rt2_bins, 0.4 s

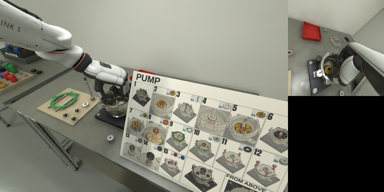R 540 -5 961, 0 0 -100, 50 -87 0, 11, tips 24 44 155, 25 89 156, 9 62 105, -14 57 94, -30 56 84. Camera 136 -216 1321, 76 17 -63, 18 -98 -5

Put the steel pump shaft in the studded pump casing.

0 129 127 144 128 128 128 236 128 128 128 128 128 128 128 128 128 128 128 128 128 127 129
